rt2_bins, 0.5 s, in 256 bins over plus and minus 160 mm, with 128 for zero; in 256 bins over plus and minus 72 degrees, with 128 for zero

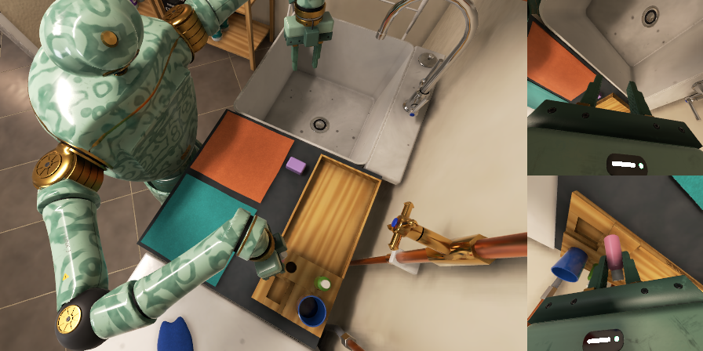R 603 -192 85, 35 -1 -94, -67 70 -26, 25. L 454 298 189, 10 -15 -98, 82 57 0, 45. Base. Camera 603 -226 745, -18 30 -94, 90 44 -3

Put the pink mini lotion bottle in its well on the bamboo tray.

0 154 128 131 177 106 88 212 128 128 128 128 128 128 152 128 128 128
